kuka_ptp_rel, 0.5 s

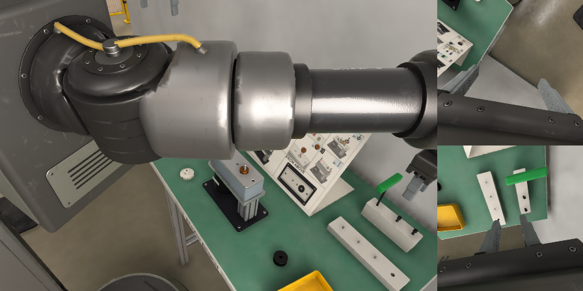R joints 98 63 -119 73 -70 10 -146, 490 -605 1038, 0 0 -100, 91 -41 0, 36. L joints 117 18 -110 81 -84 27 150, 582 188 1256, 0 0 -100, 0 100 0, 110. Torso joints 898. Base. Camera -92 -473 1554, 61 41 -68, 55 -83 0

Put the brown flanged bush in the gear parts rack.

R: PTP_REL {A1 -0.65, A2 1.62, A3 5.33, A4 26.28, A5 -2.86, A6 -8.96, A7 23.39}
